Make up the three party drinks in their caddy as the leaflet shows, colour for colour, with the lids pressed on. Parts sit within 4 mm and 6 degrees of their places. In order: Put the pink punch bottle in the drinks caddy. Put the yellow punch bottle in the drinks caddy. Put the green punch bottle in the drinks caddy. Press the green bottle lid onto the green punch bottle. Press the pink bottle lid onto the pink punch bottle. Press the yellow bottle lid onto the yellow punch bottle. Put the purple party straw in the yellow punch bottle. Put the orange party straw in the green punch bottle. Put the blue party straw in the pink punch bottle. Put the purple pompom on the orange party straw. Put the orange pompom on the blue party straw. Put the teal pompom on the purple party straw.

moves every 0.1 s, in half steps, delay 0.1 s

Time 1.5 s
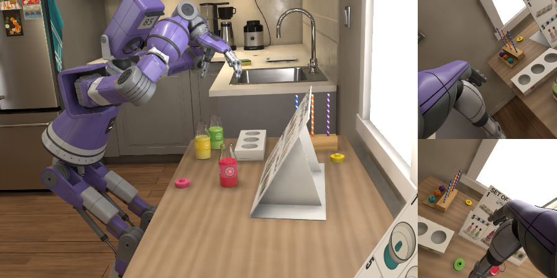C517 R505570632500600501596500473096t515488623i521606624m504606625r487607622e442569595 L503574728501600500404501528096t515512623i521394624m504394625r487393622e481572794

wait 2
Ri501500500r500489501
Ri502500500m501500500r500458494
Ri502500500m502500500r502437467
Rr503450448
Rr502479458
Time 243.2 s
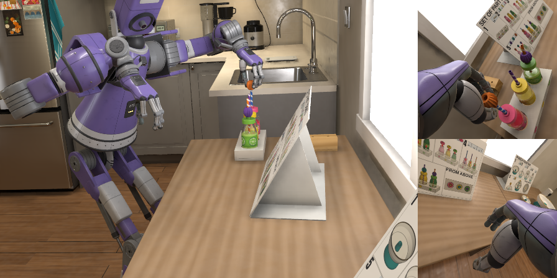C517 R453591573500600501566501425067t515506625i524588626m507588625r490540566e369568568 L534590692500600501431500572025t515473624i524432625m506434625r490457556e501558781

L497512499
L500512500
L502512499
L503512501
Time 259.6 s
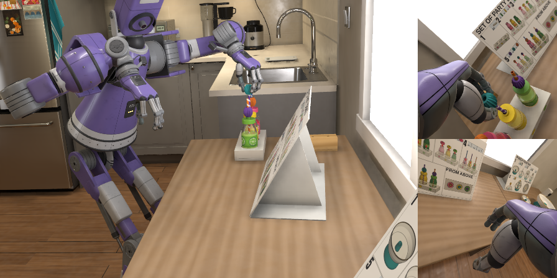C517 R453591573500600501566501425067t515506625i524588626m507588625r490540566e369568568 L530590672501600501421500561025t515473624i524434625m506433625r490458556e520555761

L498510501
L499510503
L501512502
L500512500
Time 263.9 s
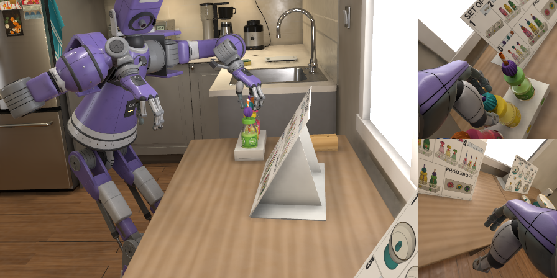C517 R453591573500600501566501425067t515506625i524588626m507588625r490540566e369567568 L530606671501600501421500562045t515483624i524423626m506423625r490459561e519559762

Lm500499500r500501504
hold
hold
L500498500
L500492500
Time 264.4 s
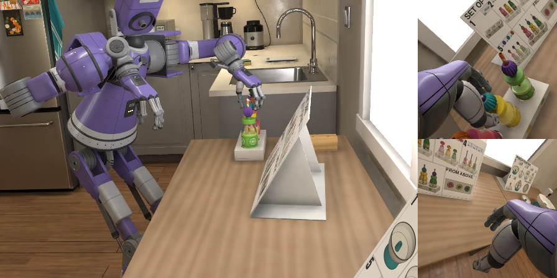C517 R453591573500600501566501425067t515506625i524588626m507588625r490540566e369567568 L530606671501600501421500562046t515484624i523422626m506422625r490460566e519559762

L500482500
L500468500
L500454500
L501446502
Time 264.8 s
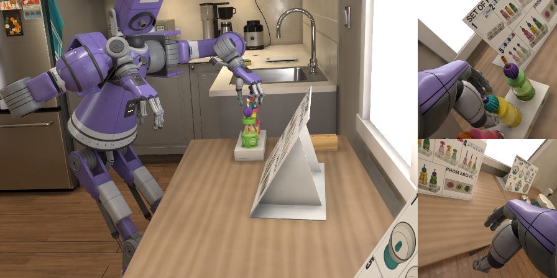C517 R453591573500600501566501425067t515506625i524588626m507588625r490540566e369567568 L530601671501600500421500562046t515484624i523422626m506422625r490460566e519557762

L501440502
L500440500
L497442499
L494442502
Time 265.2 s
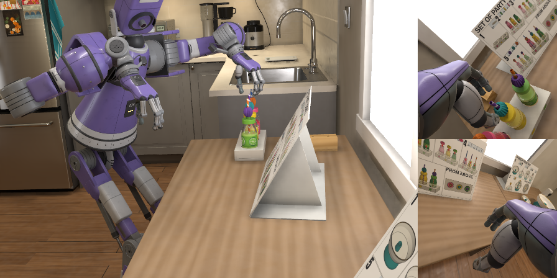C517 R453591573500600501566501425067t515506625i524588626m507588625r490540566e369567568 L530590672501600500421500561046t515484624i523422626m506422625r490460566e520555761

L491438506
L487438505e500472494
Re500500500 L484438504
L481440507e502476493
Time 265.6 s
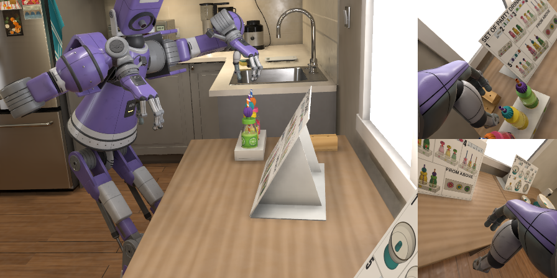C517 R453591573500600501566501425067t515506625i524588626m507588625r490540566e369568568 L528577672501600500421500562046t515484624i523422626m506422625r490460566e520550759

L480442510
L483450511
L487452511498500501500
L490468508
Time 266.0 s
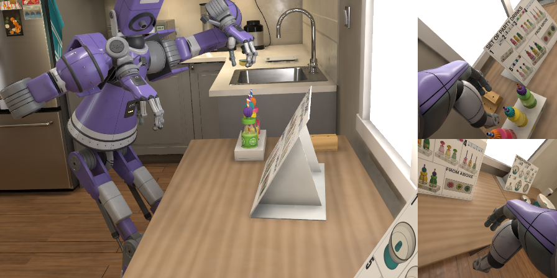C517 R453591573500600501566501425067t515506625i524588626m507588625r490540566e369567568 L524565674501600500421500561046t515484624i523422626m506422625r490460566e520545758

L491480506
L496490501
hold
hold
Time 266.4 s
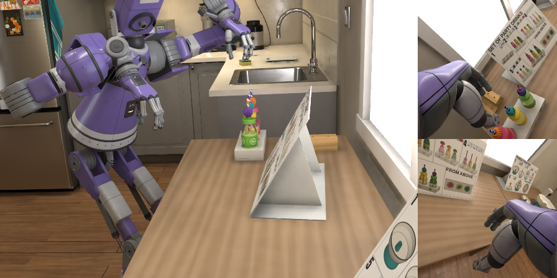C517 R453591573500600501566501425067t515506625i524588626m507588625r490540566e369567568 L523560676500600500421501562046t515484624i523422626m506422625r490460566e520543758

hold
hold
hold
hold
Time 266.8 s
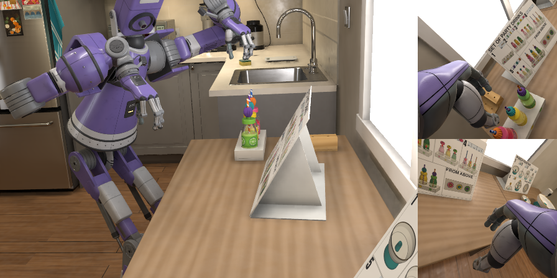C517 R453591573500600501566501425067t515506625i524588626m507588625r490540566e369567568 L523560675500600500421500562046t515484624i523422626m506422625r490460566e520543757

hold
hold
hold
hold
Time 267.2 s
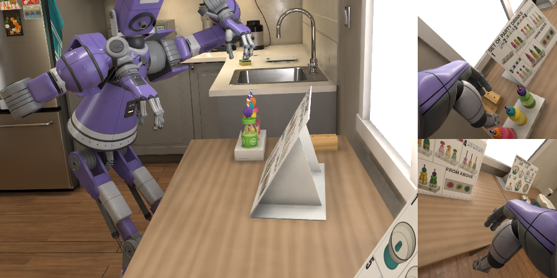C517 R453591573500600501566501425067t515506625i524588626m507588625r490540566e369567568 L523560675500600500421500562046t515484624i523422626m506422625r490460566e520543757

done
